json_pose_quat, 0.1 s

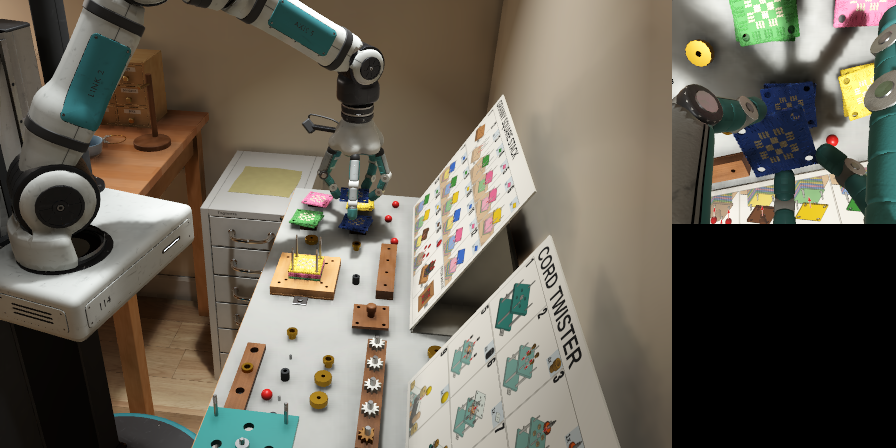R 411 405 89, 0 0 -100, 83 56 1, 55, tips 0 -34 146, 97 -32 142, 20 28 146, -21 30 147, -90 -29 145. Base. Camera 748 -686 658, -28 82 -49, 94 34 3
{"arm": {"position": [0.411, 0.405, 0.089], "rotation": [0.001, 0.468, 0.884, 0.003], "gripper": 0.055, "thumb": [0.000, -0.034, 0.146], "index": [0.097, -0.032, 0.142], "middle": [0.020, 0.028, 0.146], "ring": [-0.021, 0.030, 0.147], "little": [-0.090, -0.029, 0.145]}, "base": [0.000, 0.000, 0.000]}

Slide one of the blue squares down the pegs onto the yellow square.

{"arm": {"position": [0.407, 0.371, 0.100], "rotation": [0.001, 0.476, 0.880, 0.002], "gripper": 0.040, "thumb": [0.000, -0.028, 0.144], "index": [0.100, -0.033, 0.140], "middle": [0.018, 0.025, 0.145], "ring": [-0.017, 0.023, 0.144], "little": [-0.089, -0.029, 0.145]}}
